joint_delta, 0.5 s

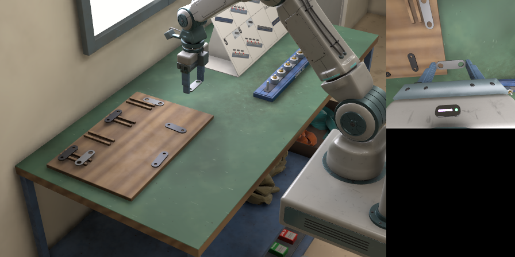R joints 5 38 -8 90 6 52 -16, 613 -96 91, 0 1 -100, 2 -100 -1, 74. Torso joints 494. Base. Camera -254 1257 1058, 44 -69 -58, -85 -53 -2

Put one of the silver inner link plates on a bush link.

R613458494578499465377490 B500500500
